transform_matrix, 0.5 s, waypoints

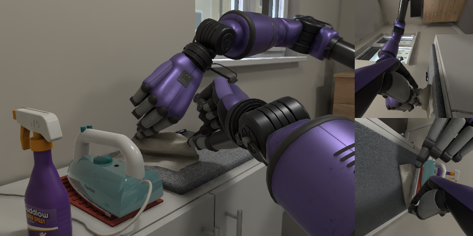R 993 -428 893, 64 -44 -63, 26 90 -36, 0, tips 26 71 218, 30 93 221, 11 78 110, -18 75 98, -39 73 89. L 848 -305 900, 57 -67 -48, 49 75 -45, 0, tips 26 -70 216, 30 -92 217, 11 -79 110, -18 -75 98, -39 -73 89. Camera 949 470 1112, -6 -98 -20, -100 7 -1
right matrix: -0.726 0.257 0.638 0.993 -0.066 0.897 -0.436 -0.428 -0.684 -0.359 -0.635 0.893; gripper: 0.000; thumb: 0.026 0.071 0.218; index: 0.030 0.093 0.221; middle: 0.011 0.078 0.110; ring: -0.018 0.075 0.098; little: -0.039 0.073 0.089
left matrix: -0.653 0.494 0.574 0.848 -0.020 0.746 -0.666 -0.305 -0.757 -0.446 -0.477 0.900; gripper: 0.000; thumb: 0.026 -0.070 0.216; index: 0.030 -0.092 0.217; middle: 0.011 -0.079 0.110; ring: -0.018 -0.075 0.098; little: -0.039 -0.073 0.089

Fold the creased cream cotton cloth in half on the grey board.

right matrix: -0.700 0.268 0.663 0.978 -0.038 0.912 -0.409 -0.440 -0.714 -0.312 -0.628 0.901; thumb: 0.029 0.100 0.206; index: 0.034 0.061 0.208; middle: 0.011 0.079 0.110; little: -0.037 0.072 0.090
left matrix: -0.612 0.516 0.599 0.835 0.020 0.768 -0.640 -0.317 -0.790 -0.380 -0.481 0.910; thumb: 0.029 -0.092 0.208; index: 0.033 -0.073 0.209; middle: 0.011 -0.078 0.110; ring: -0.018 -0.075 0.097; little: -0.037 -0.073 0.090
